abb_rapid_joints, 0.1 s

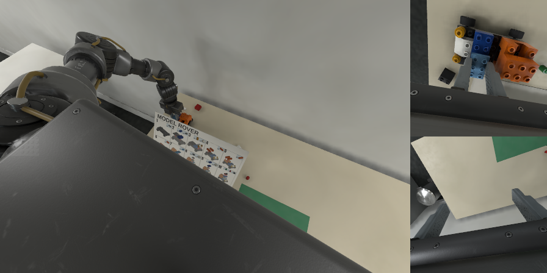R joints -4 136 2 124 -58 34 136, 357 -477 550, 0 0 -100, 0 100 0, 110. L joints 64 51 -107 77 -50 -8 -57, 462 455 81, 0 0 -100, 12 -99 0, 24. Torso joints 884. Base. Head 32 62. Camera 105 35 831, 40 25 -88, 53 -85 0
T_ROB_R: MoveAbsJ [-4.3,135.5,1.5,123.8,-57.6,34.2,136.4], vmax, fine, tool0;
T_ROB_R: g_MoveTo 110.0;
T_ROB_L: MoveAbsJ [64.4,50.7,-107.4,77.3,-50.2,-8.0,-56.7], vmax, fine, tool0;
T_ROB_L: g_MoveTo 24.4;
Set_torso [884.4];
Set_base [0.0,0.0,0.0];
Set_head [31.9,61.9];

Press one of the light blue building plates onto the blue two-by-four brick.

T_ROB_L: MoveAbsJ [64.0,50.6,-107.3,76.9,-50.0,-7.9,-56.5], vmax, fine, tool0;
T_ROB_L: g_MoveTo 10.3;
Set_base [-0.1,0.1,0.0];
